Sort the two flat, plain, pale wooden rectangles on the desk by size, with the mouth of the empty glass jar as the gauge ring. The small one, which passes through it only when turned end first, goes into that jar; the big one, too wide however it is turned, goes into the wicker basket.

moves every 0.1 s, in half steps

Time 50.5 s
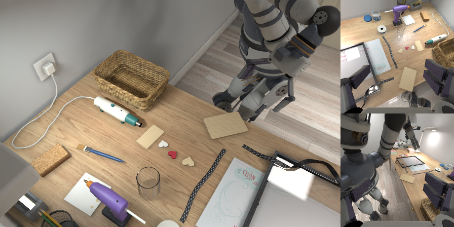C552 R519628492562534429425499434120e525625583 L562641375450583476444490583120e560597449

hold
L499500497
L495504490496502499500
L487512475493504496500e499500491
L476518457490508493500e499498483
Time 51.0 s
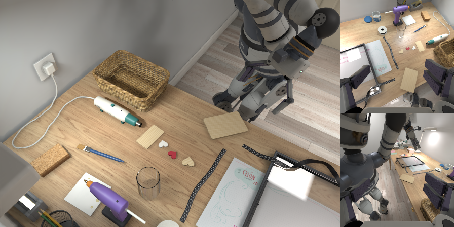C552 R519628492562534429425499434120e525625583 L561642373451583475446493584120e559597448

L464526441485510493500e497500476
L451534428480512492500e494502471
L434542421475514492500e495502467
L417548416472516496500e495502463
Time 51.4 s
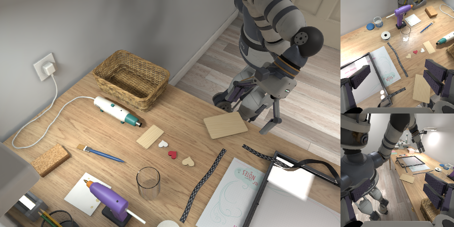C552 R519628492562534429425499434120e525625583 L551649359453583469453507588120e559597442

L400556417471516499500e496504459
L384560422470516503500e496506457
L369562437470512508500e497508455
L362560453473508513500e499508456
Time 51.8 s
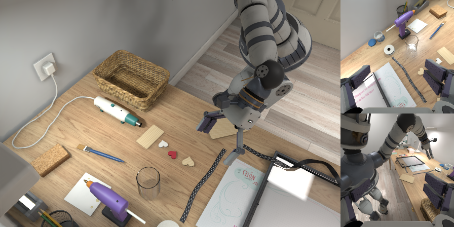C552 R519628492562534429425499434120e525625583 L528661343449576460463523590120e557599431

L358558471478502516500e501508454
L361554491484496518500e502508453
L367550511492490519500e506508454
L380542530499484518500e508510454
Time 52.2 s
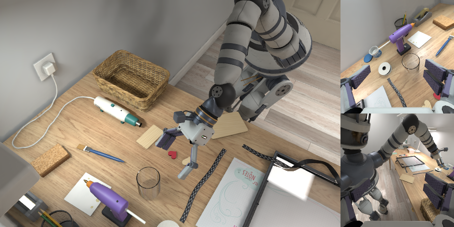C552 R519628492562534429425499434120e525625583 L500673340442565451459529586120e557602421

L396536545508480515500e507512456
L416524554518476510500e509510459
L437516556524474505500e511510457
L456512560530474499500e514512456
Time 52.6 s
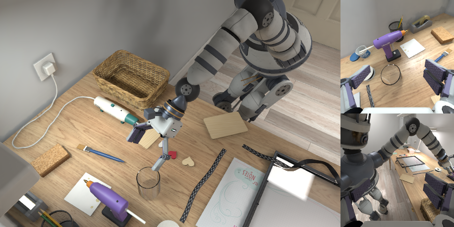C552 R519628492562534429425499434120e525625583 L482679350447567448443517580120e559604413

L472500558532476497500e517510457
L486496560537482495500e519510458
L494492561538488493500e518508464
L497490558536494492500e516508469
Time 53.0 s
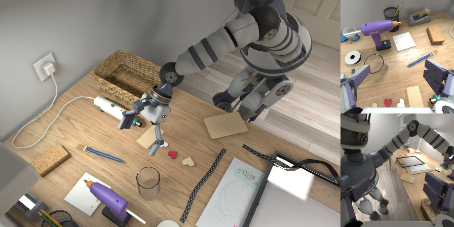C552 R519628492562534429425499434120e525625583 L478678362457580458432501573120e562606405

L499488550530498492500e514508475
L503492539523500494500
L501492525516500496500
L500494513509500499500
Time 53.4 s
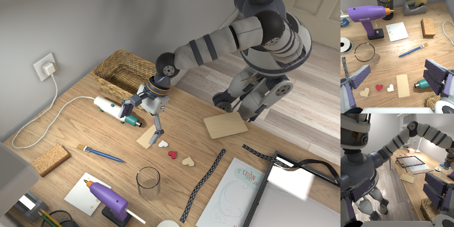C552 R519628492562534429425499434120e525625583 L478676370460587471431492571120e564607402

hold
hold
L502502501502500501488
L505508512504498499500
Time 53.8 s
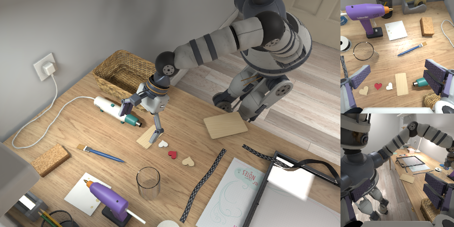C552 R519628492562534429425499434120e525625583 L478676371461588473431491571120e564607401

L509518526509496497462
L514536544517492493500
L518552556523490488460
L516570551522492484466
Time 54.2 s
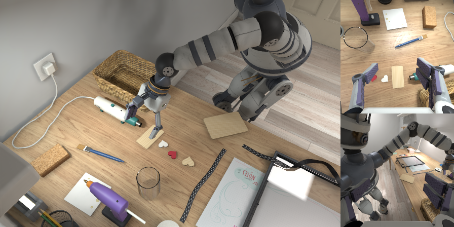C552 R519628492562534429425499434120e525625583 L481683379466592480427487567080e563608402

L508578534520496483500
L504574516514498483500
L501558504508500488500
L497534501504500493500
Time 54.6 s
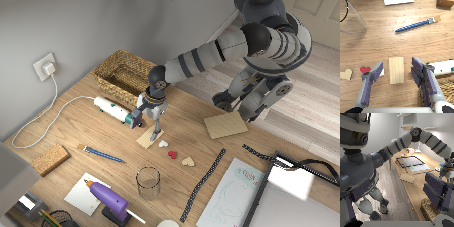C552 R519628492562534429425499434120e525625583 L482697383477597489424489564071e556616400

L498516499
hold
hold
hold
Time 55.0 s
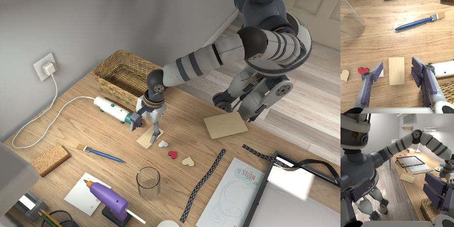C552 R519628492562534429425499434120e525625583 L481699383478597490424489564071e555618400

L496512499502500494500
L493526496506500487500
L488546492511500478500
L486556491513500473500
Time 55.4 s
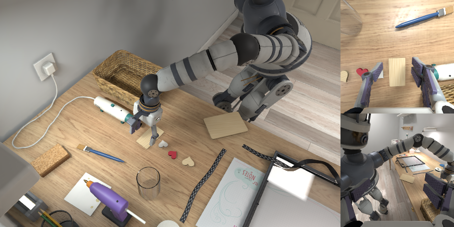C552 R519628492562534429425499434120e525625583 L480704382487599494423493563071e550626400

L489558495511500476500
L492550498507500483500
L496534499
L498522499501500498500
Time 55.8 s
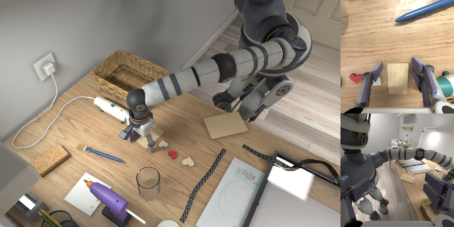C552 R519628492562534429425499434120e525625583 L479714381500600500422500563071e541645405

L498510499500500500500
hold
hold
L500502500500500500490
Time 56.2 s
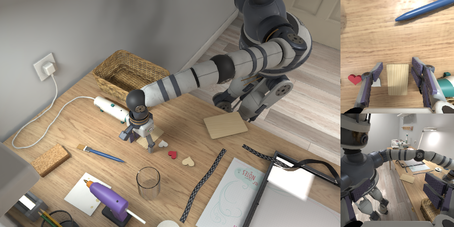C552 R519628492562534429425499434120e525625583 L479714381500600500422500563071e541646405

L500496500500500500490
L500496500500500500490
hold
L500498500500500500460
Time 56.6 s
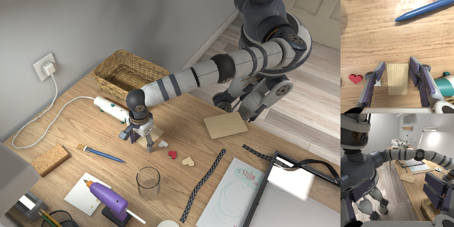C552 R519628492562534429425499434120e525625583 L479714381500600500422500563061e541645405

L498500499500500500460
L499500502500500500460
L500500500500500500460
hold
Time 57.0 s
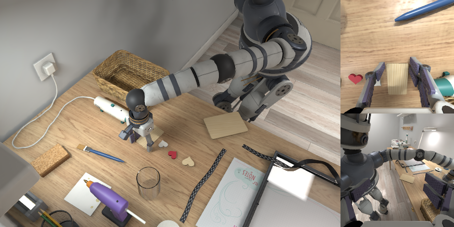C552 R519628492562534429425499434120e525625583 L479714381500600500422500563061e541645405

L500500500
L500500500500500500460
L500500500500500500490
L500492500500500500490
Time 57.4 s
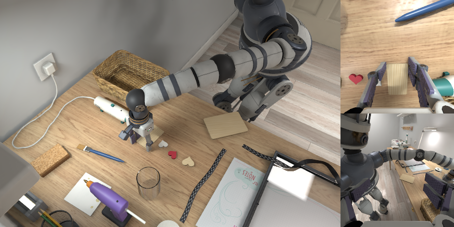C552 R519628492562534429425499434120e525625583 L479714381500600500422500563054e541645405

L501480498497500501490
L500464492492498504500
L502450486485494508500
L505442476477490512500
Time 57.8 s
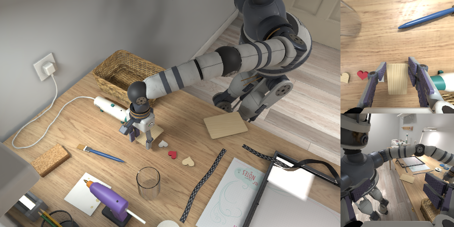C552 R519628492562534429425499434120e525625583 L479706379496600492421501561054e543637404

L507440471472490515500
L506440466470488516500
L506440466469488518500
L506440468469488518500
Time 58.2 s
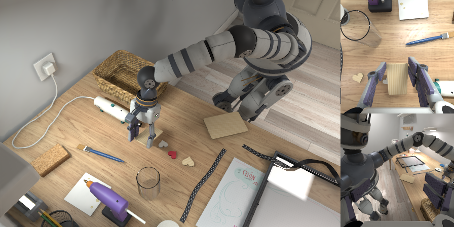C552 R519628492562534429425499434120e525625583 L480693372485595471415503553054e550620405

L506440466467488517500
L506440466467486517500
L506438466467486517500
L506438466467486517500
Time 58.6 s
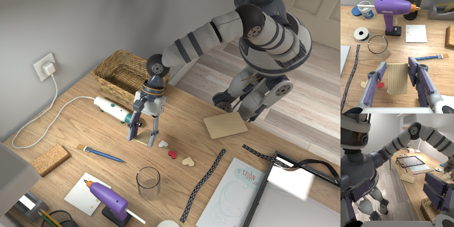C552 R519628492562534429425499434120e525625583 L481681366477583449410503544054e554609413

L506438466466486517500
L506442468466486517500
L506448468466488517500
L507460464466488515500
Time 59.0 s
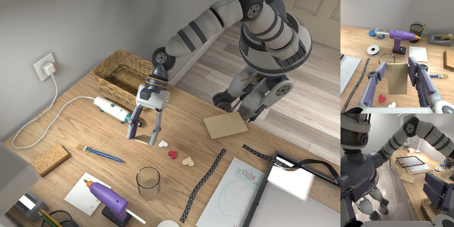C552 R519628492562534429425499434120e525625583 L483670359473565429407501535054e554604425

L508472461465486512500
L509486459464486510500
L509494459464486508500
L509498459464486508500
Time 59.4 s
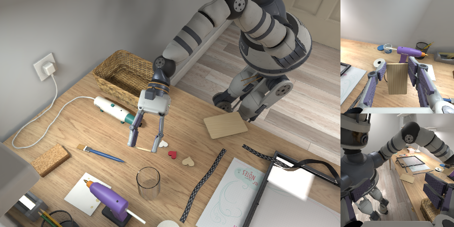C552 R519628492562534429425499434120e525625583 L485667350477545413403501526054e547610436

L509498459464486510500e456566535
L508498461462486509500e460568521
L507500464464488508500e465566510
L505502470471490506500e474558504
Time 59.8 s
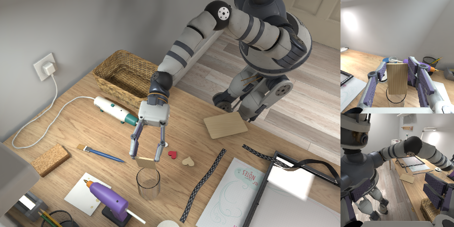C552 R519628492562534429425499434120e525625583 L486666342484521404401500517054e539623441

L504506480480494504500e481544500
L503506490489496501500
L501506496
hold
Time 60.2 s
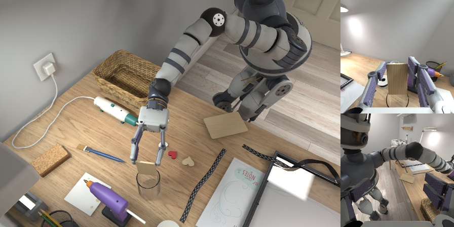C552 R519628492562534429425499434120e525625583 L487667340486514402401500514054e536628440

hold
hold
L500510500
L502522501
L502538501e493520496
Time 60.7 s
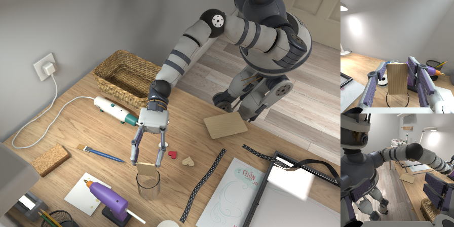C552 R519628492562534429425499434120e525625583 L487669340486514402401500514054e536630440

L502550501e493522489
L503564503e490532491
L503568505e489540495
L500560506
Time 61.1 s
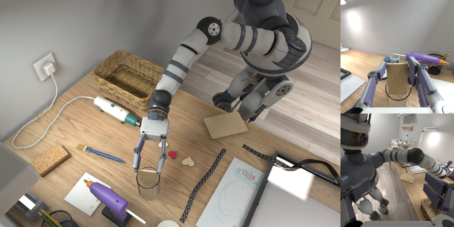C552 R519628492562534429425499434120e525625583 L488681340486514402401500514054e534636439

L499552504
L501540503
L500522500500500500524
hold
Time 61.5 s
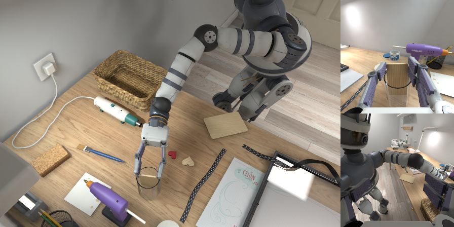C552 R519628492562534429425499434120e525625583 L487689341486514402401500514054e533642438

hold
hold
hold
hold
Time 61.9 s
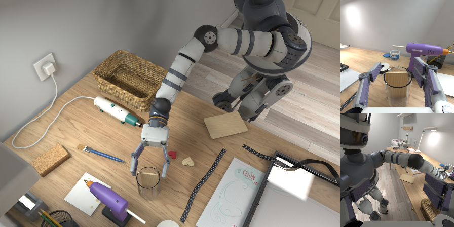C552 R519628492562534429425499434120e525625583 L487689341486514402401500514078e533642438

hold
hold
hold
L500490506
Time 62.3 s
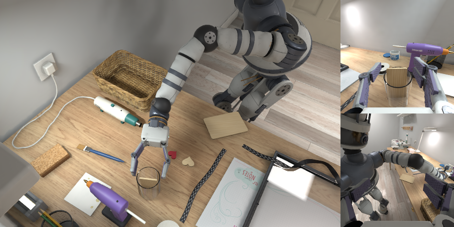C552 R519628492562534429425499434120e525625583 L487689341486514402401500514078e533642438

L502474515e506470508
L505452531e512444514
L506434542e520424517
Re502498501 L507430552503500503500e530410511
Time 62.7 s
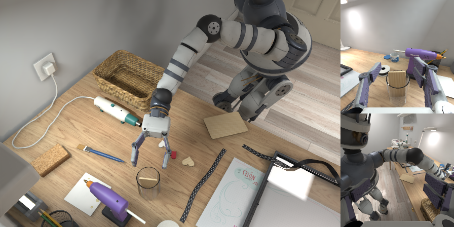C552 R519628492562534429425499434120e525625583 L488680346486514402401500514078e535632441

L509434559506498508505e537408501
L509454567512494514500e540418493
L507472573519492520504e537434497
L506490577524490524500e534446498
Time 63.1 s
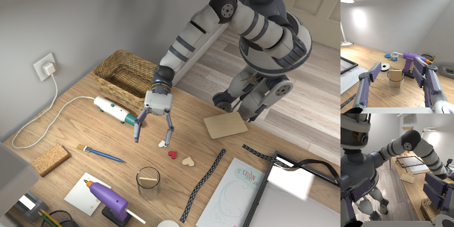C552 R519628492562534429425499434120e525625583 L490671360486521403401490512080e543615442

L507498580527490527504e532454504
L507500578527490527500e531460509
L507502580527490527503e527466506
L507502578527488527500e528468504
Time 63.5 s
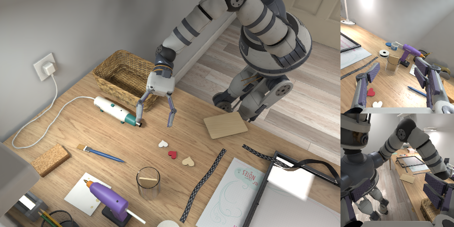C552 R519628492562534429425499434120e525625583 L491670377487536407405470502086e549607443

L509504574529488528500e526470496
L512508564530486526500e525472493
L518508551528484525504e523476493
L523512541528482523500
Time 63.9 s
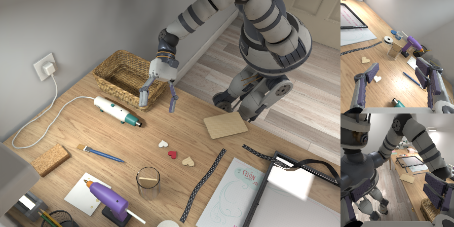C552 R519628492562534429425499434120e526624583 L494671390486550415413453487090e555601443

L525512535528480523500
L525512533528480523500e523478465
L527514534527480521504e524484424
L528514532527480521500e522492400
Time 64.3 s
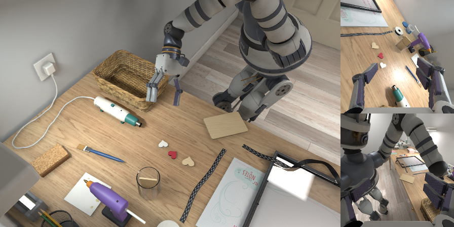C552 R519628492562534429425499434120e526625583 L499674398487563424424444466094e560596436

L527514527529478521500e522500400
L528510523527478521500e524504409
L534512519528476519504e524510415
L538514512528474517500e528516416
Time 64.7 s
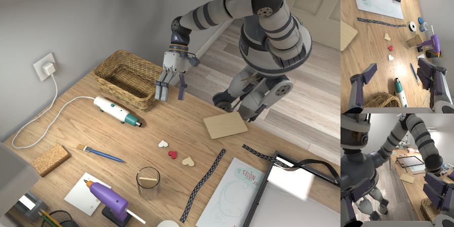C552 R519628492562534429425499434120e526625583 L505676403487575435440442445098e565597418

L542514507527474515500e530520417
L545514503527472515500e532526418
L545514503527472513504e535528421
L547516504527472513500e536534423
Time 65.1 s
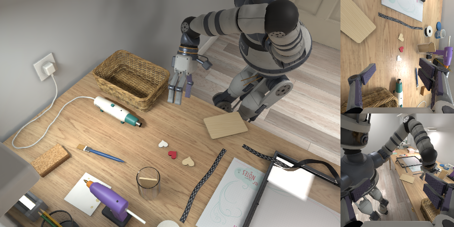C552 R519628492562534429425499434120e525625583 L514678404489585448458449425102e572601401

L545514503526472512500e540538424
L547512502526472512500e543544428
L550512501526470510504e546550431
L555510498527470506500e550556434
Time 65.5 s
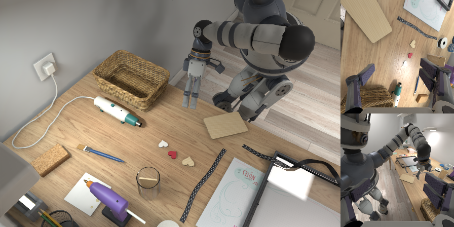C552 R519628492562534429425499434120e525625583 L523681405489592462478460411106e581610387

L560510495526468504500e553560437
L562508494526468504500e556568442
L562506494525468501504e558568449
L562506494525468501500e558574455
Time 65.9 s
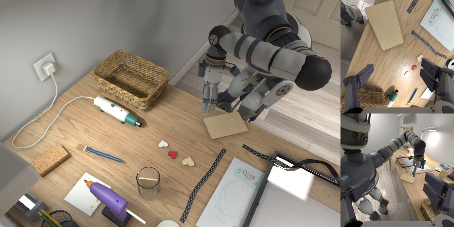C552 R519628492562534429425499434120e525625583 L536682404492597477500477403110e593623374

L562506496525468501500e558580461
L560512495525470501500e558584470
L554522496523472499503e555580477
L541540496517478499500e545574484
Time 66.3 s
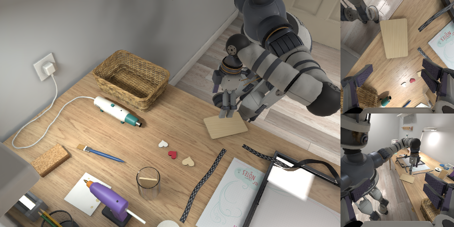C552 R519628492562534429425499434120e525625583 L548684403493599493520494402113e605640368

L528558498511486499500e532562491
L515564498e521544494
L504556499e513524500
L500536500e506512500
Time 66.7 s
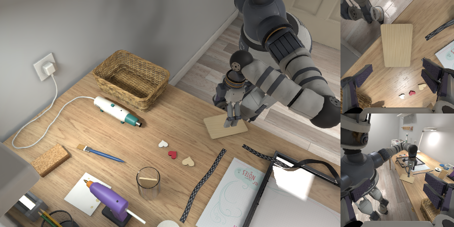C552 R519628492562534429425499434120e526625583 L551696403493600497526499404113e610649367

L500516500e502506501
Le502502501
hold
hold
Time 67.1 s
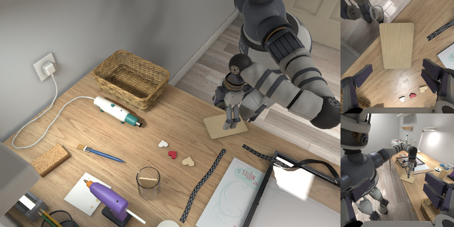C552 R519628492562534429425499434120e525625583 L551698403493600497526499403113e610650367

hold
hold
L498514499
L498532499
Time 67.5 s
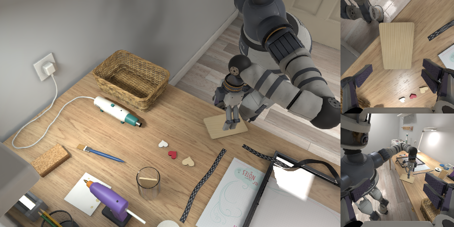C552 R519628492562534429425499434120e525625583 L551700403493600497526499403113e610650367

L498552499
L496564499
L496562499502498501500
L498548499
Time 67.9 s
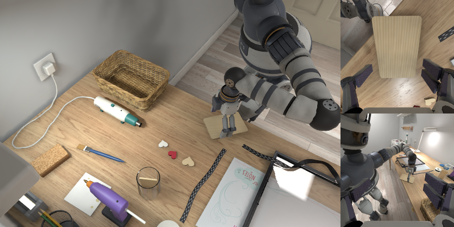C552 R519628492562534429425499434120e525625583 L550712402494600498527499404113e610652367

L498530499
L498518499
hold
hold
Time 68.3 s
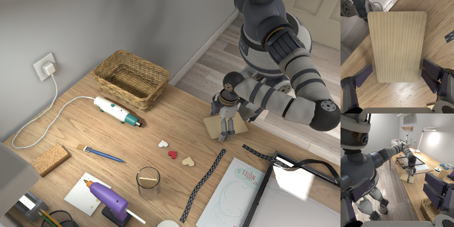C552 R519628492562534429425499434120e525625583 L550716402494600498527500404113e610653367

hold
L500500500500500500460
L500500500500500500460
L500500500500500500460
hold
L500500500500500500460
